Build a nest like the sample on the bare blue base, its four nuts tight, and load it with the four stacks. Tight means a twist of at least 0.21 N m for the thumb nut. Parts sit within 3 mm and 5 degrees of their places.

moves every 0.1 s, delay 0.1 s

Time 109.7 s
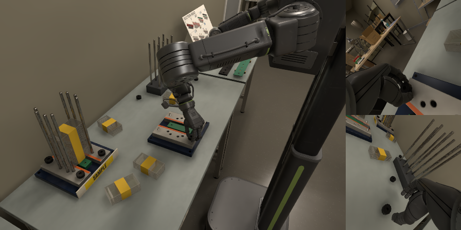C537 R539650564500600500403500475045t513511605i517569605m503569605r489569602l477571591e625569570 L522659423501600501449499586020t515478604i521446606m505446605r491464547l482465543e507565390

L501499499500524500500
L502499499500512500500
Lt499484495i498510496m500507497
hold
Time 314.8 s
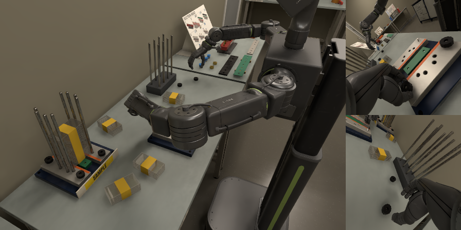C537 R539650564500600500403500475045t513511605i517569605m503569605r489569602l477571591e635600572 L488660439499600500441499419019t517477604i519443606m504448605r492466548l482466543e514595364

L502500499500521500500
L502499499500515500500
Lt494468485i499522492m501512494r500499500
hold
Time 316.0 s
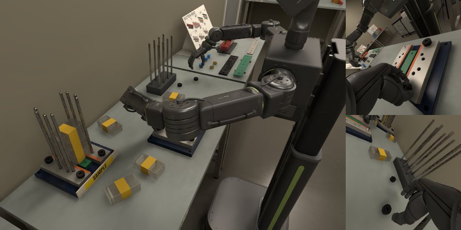C537 R539650563500600500403500475045t513511605i517569605m503569605r489569602l477571591e635600572 L488660439499600500417499444017t518476604i523445606m503449604r492464547l482465542e510595371

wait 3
Lt493475490i495515495m502511495
Lt496492498i498505499m501504499
Lt500501500i501500500m500499500
L501499499t499501500i501499500
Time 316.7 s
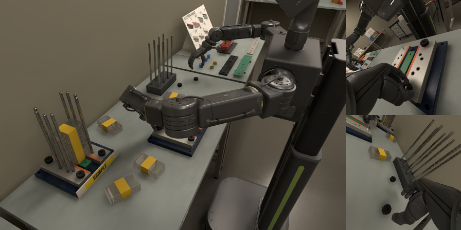C537 R539650564500600500403500475045t513511605i517569605m503569605r489569602l477571591e635600572 L488660439499600500415499448018t519477604i522444606m503448605r492464547l482465542e509594373

Lt498501500i500499500m500498500
L501499499500501500500t498502500i500498500m500497500
Lt497505500i499495499m500494500r500501501l500501501
Lt495511500i498491499m501486500r500500503l501502502
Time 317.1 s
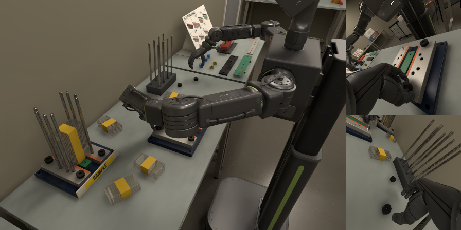C537 R539650564500600500403500475045t513511605i517569605m503569605r489569602l477571591e635600572 L488659439499600500414499448024t519480604i523441606m502445605r492464547l482465542e509594373

Lt495509500m502488500r500501503l500501504
Lt496505500i498495500m502493500r500503504l500501503
L501500499r500502505l500501505
Li499500500m501500500
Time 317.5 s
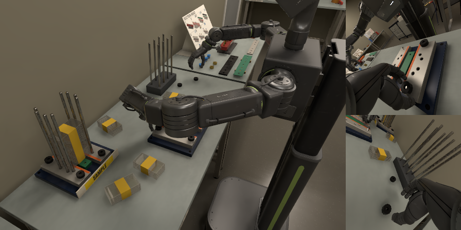C537 R539650564500600500403500475045t513511605i517569605m503569605r489569602l477571591e635600572 L488659439499600500414499449043t513489604i521433605m504433605r492466551l482467546e509594373

Lr500499503
hold
hold
Ll500500501
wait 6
L501497499
L501493499
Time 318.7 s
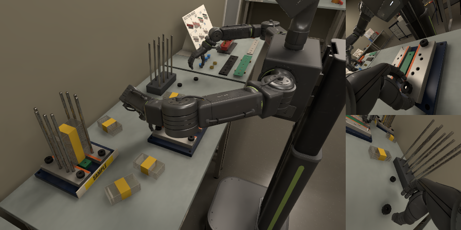C537 R539650564500600500403500475045t513511605i517569605m503569605r489569602l477571591e635600572 L488659439499600500414499449043t513489604i520433605m505433605r492466555l482468550e509594373

L501487499500499500500
Re498502500 L501481499500498500500e501488498
L501478497500496500500e502484496
L501478494500494500500e504484492
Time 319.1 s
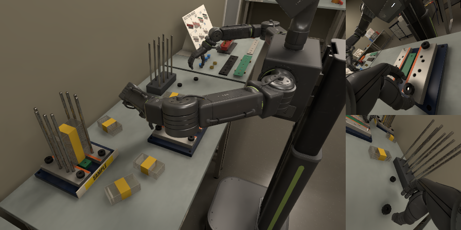C537 R539650564500600500403500475045t513511605i517569605m503569605r489569602l477571591e635600572 L488656439499600500415499448043t513489604i520433605m505433605r492466555l482468550e510592372

L500482487500490500500
L499485480500486500500
L499489473500482500500
L499491468500479500500
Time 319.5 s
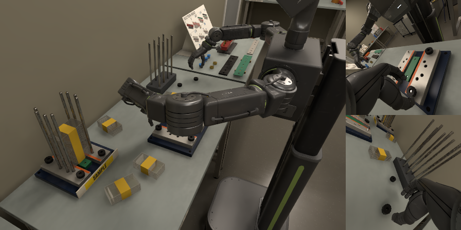C537 R539650564500600500403500475045t513511605i517569605m503569605r489569602l477571591e635601572 L488649434499600500422499437043t513489604i520433605m505433605r492466555l482468550e514588364

L499493466500478499500
L499494465500477499500
L500493465500477499500
L500493465500477500500
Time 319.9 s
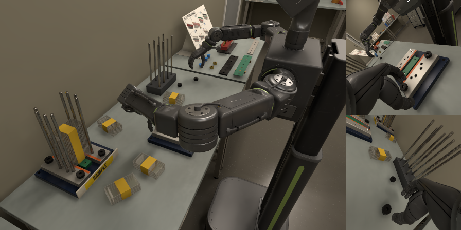C537 R539650563500600500403500475045t513511605i517569605m503569605r489569602l477571591e635601572 L488647424499600500439499421043t513489604i520433605m505433605r492466555l482468550e520589354

L500492465500478500500
L499492465500478500500
L499492465500478500500
L499493466499477500500
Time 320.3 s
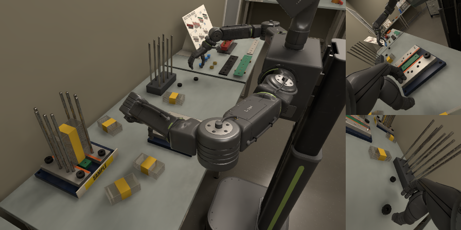C537 R539650563500600500403500475045t513511605i517569605m503569605r489569602l477571591e635601572 L487644412499600500463500407043t513489604i520433605m505433605r492466555l482468550e531591343

L499493466499477500500
L498493466500477500500
L498495463500478500500
L498498461500478500500
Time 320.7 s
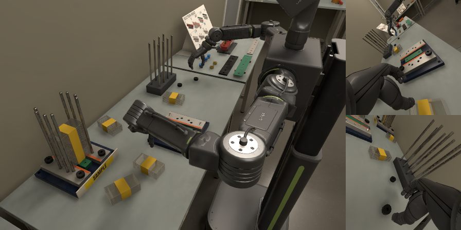C537 R539650563500600500403500475045t513511605i517569605m503569605r489569602l477571591e635601572 L487642400499600499489499401043t513489604i520433605m505433605r492466555l482468550e541594335

L498500459500478500500e530513486
Re499498500 L497503458500477500500e529513488
L496504457500477500500e527513490
L496505456500477500500
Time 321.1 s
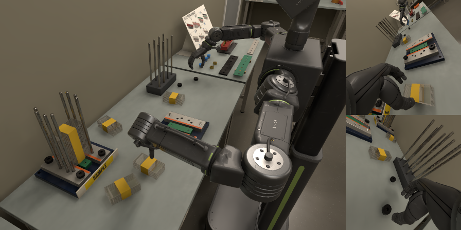C537 R539650563500600500403500475045t513511605i517569605m503569605r489569602l477571591e635601572 L486642386500600500516500401043t513489604i520433605m505433605r492466555l482468550e552598329

L496506456499478500500
L496505456499478500500
L496505457499478500500
L496506456500477500500
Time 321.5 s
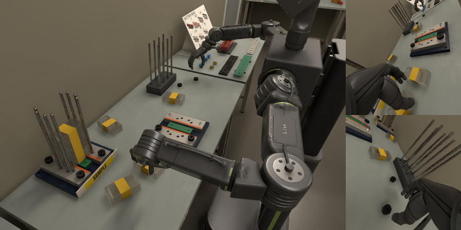C537 R539650563500600500403500475045t513511605i517569605m503569605r489569602l477571591e635600572 L484644371500600499542499409043t513489604i520433605m505433605r492466555l482468550e562601327

L496505456499477500500
L496504456499478500500e518506497
Re499499500 L496503458499479500500
L497503460500480500500e512505499
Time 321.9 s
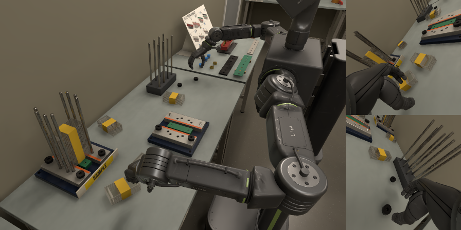C537 R539650563500600500403500475045t513511605i517569605m503569605r489569602l477571591e635601572 L482646356501600499565499424043t513489604i520433605m505433605r492466555l482468550e568602325

L498502468500484501500
L500502478500488501500
L500501488
L501500495499497500500
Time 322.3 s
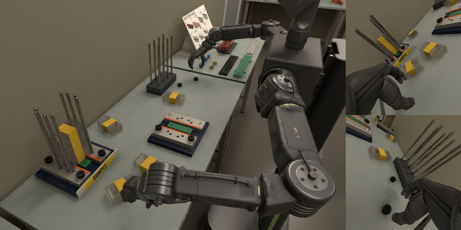C537 R539650563500600500403500475045t513511605i517569605m503569605r489569602l477571591e635600572 L481647344500600500579500439043t513489604i520433605m505433605r492466555l482468550e572603325

hold
hold
hold
hold
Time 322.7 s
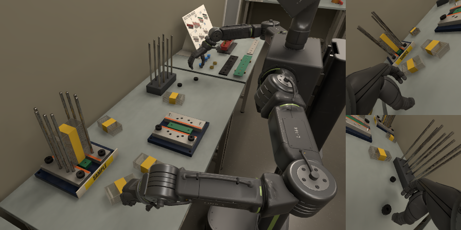C537 R539650563500600500403500475045t513511605i517569605m503569605r489569602l477571591e635600572 L481647343501600499581499441043t513489604i520433605m505433605r492466555l482468550e572603325

hold
L501499501
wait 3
Rt500499500
Rt500497500i501503500m500501500r500499500
Rt500491501i501510501m500506501r500487496l501494500
Rt500484500i502515500m501514501r501473483l503478495
Rt500483498i502514499m502518500r502467464l506463477
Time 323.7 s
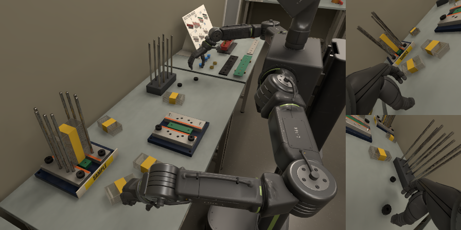C537 R539650563500600500403500475056t513505606i518576606m503572606r489561600l477567592e635600572 L481647343501600499581499441043t513489604i520433605m505433605r492466555l482468550e572603325

Rt500488498i501509499m502515499r502478462l504469463
Ri501506499m501508499l502486467
Rl500499481
Rl500500495
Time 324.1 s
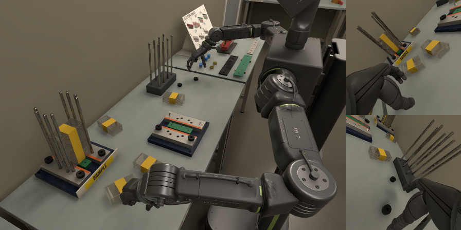C537 R539650563500600500403500475080t512490603i520588605m505589605r492533560l482532555e635600572 L481647343501600499581499441043t513489604i520433605m505433605r492466555l482468550e572603325

R501500500t500502501i500497501m500497500r500501496l500500497
R501504500t500507501i500492501m500492500
R501509500t500513501i500488500m500488500
R501517500500501500500m500488500
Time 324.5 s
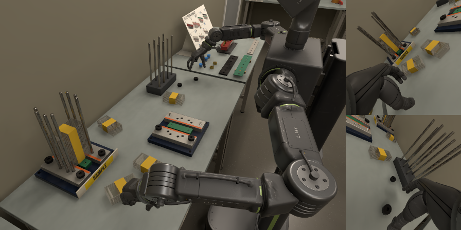C537 R539651563500600500403500475077t512493604i520582607m505584605r492534556l482532550e635600572 L481647343501600499581499441043t513489604i520433605m505433605r492466555l482468550e572603325

R501522499m500488500
R501525499t500504499i500494499m500489500
R502526499t500503498m500495500
R501523500t500508499i500494500m500496500
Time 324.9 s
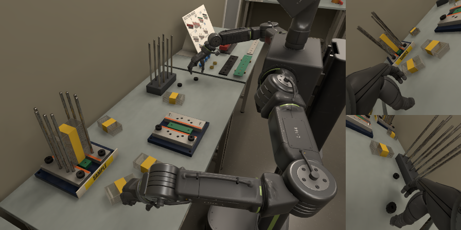C537 R539658563500600500403500476054t512504605i520572605m505569605r492534556l482532550e634602572 L481647343501600499581499441043t513489604i520433605m505433605r492466555l482468550e572603325

R500521500t500502500i500498500
R500517500t501513499i499492499m500491498r500500498l501501499
R501516500t500503500i500498500m500499500r500499500l501500500
R501513500t501513499i500494500m500495499r500500499l500500499
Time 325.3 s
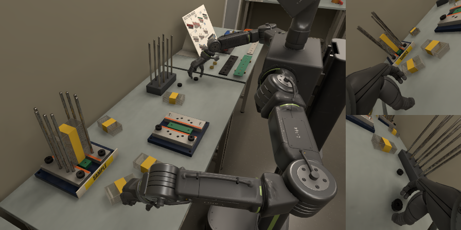C537 R539666563500600500403500476038t513513604i519565605m505563604r492534555l482533550e633604572 L481647343501600499581499441043t513489604i520433605m505433605r492466555l482468550e572603325

R501510500t500497501i501502501m500504501r500500501l500500501
R501506500t500497500
Ri500503500
Rm500501500
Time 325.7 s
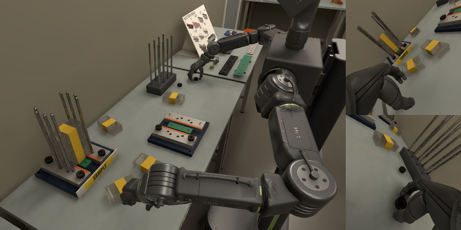C537 R539669563500600500403500476039t513514605i520566606m505566605r492534556l482533550e632606572 L481647343501600499581499441043t513489604i520433605m505433605r492466555l482468550e572603325

hold
Rt500499500
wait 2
Rt500505500i500495500m500495500
hold
Rt500505500i500495500m500495500
Rt500504500i500495500m500495500
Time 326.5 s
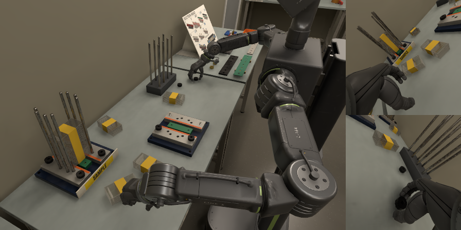C537 R539669563500600500403500476034t513516604i520563605m505562605r492534556l482533550e632606572 L481647343501600499581499441043t513489604i520433605m505433605r492466555l482468550e572603325

Rt500504500i500495500m500495500
Ri500495500m500495500
Rt500504500i500495500m500495500
Rt500504500i500495500m500495500
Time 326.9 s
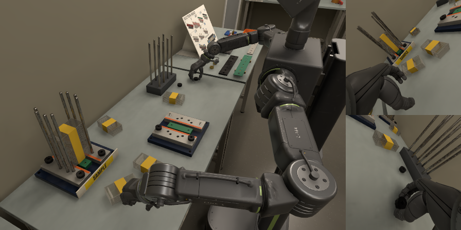C537 R539669563500600500403500476024t513520604i520557605m505557605r492534556l482533550e632606572 L481647343501600499581499441043t513489604i520433605m505433605r492466555l482468550e572603325

Rt500499500i500499500m500495500
Rt500506499i499497499m500498499r500500499l500500499
Rt501514496i499494498m500496497r500500497l500500498
Rt501521494i499492498m500494497
R501499500t501519494l501500498
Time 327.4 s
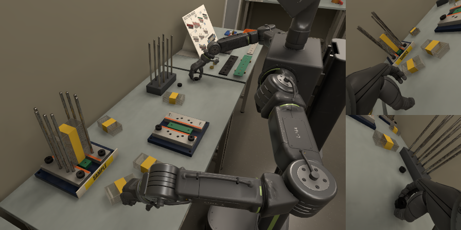C537 R539669563500600500403500476021t513521604i520555605m505554605r492534554l482533549e632606572 L481647343501600499581499441043t513489604i520433605m505433605r492466555l482468550e572603325

R501496500i499491497m500492497r500500498l501500498
R500491500500498500500t502517495r500500498
R500486500500497500500r500500498l500500498
R500482496500496500500
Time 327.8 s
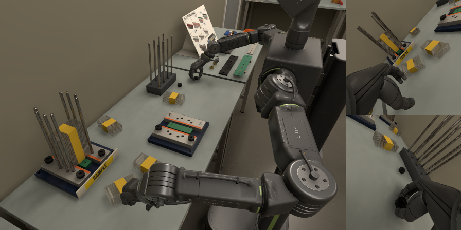C537 R539667563500600500403500475020t513522604i521555605m505555605r492534552l483533547e633605572 L481647343501600499581499441043t513489604i520433605m505433605r492466555l482468550e572603325

R500479491500494500500r500500498l500500498
R499478483500491500500
R499477473500487500500
R499478463500484500500r500501498l500501498e492495502
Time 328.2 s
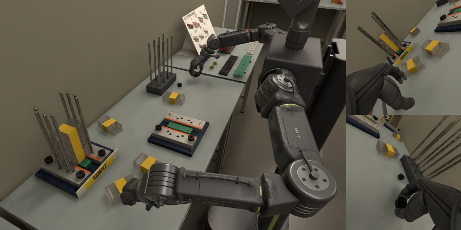C537 R538660560500600500406500467020t513522604i521555605m505555605r492534550l482533545e633604572 L481647343501600499581499441043t513489604i520433605m505433605r492466555l482468550e572603325

R498477456500482500500
R497477454500482500500
R496477454500481500500
R497480457499481500500r499501499l500501499
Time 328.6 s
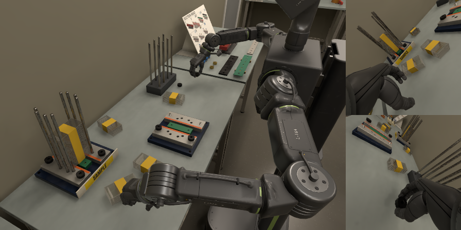C537 R537653545500600501414500448020t513522604i521555605m505555605r492534548l482534543e629603573 L481647343501600499581499441043t513489604i520433605m505433605r492466555l482468550e572604325

R498485459499479500500
R499491463499479500500
R500495464500478500500
R500498466500477500500
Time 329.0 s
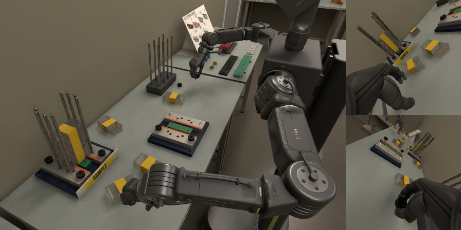C537 R536648531500600501429500429020t513522604i521555605m505554605r491535547l482535542e622603573 L481647343501600499581499441043t513489604i520433605m505433605r492466555l482468550e572604325

R499499466500477500500
R499499467499477500500
R500499466499477500500
R501500466499477500500t503517495r500501500
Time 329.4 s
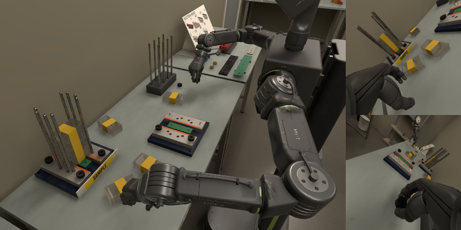C537 R535648519500600501452500413020t513522604i521555605m505554605r491535547l482535542e613606571 L481647343501600499581499441043t513489604i520433605m505433605r492466555l482468550e572604325

R501500466500477500500e470503492
R501500467500477500500
R502499467500477500500
R502500466500477500500
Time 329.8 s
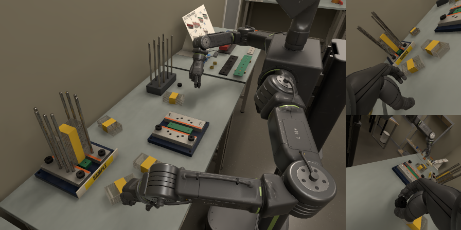C537 R535648507499600501477500403020t514522604i521555605m505554605r491536547l482535542e603607569 L481647343501600499581499441043t513489604i520433605m505433605r492466555l482468550e572604325

R501500466499477500500e466502486
R500500466499477500500e465496484
R500500467500477500500e465491483
R501499467500477500500e465488482
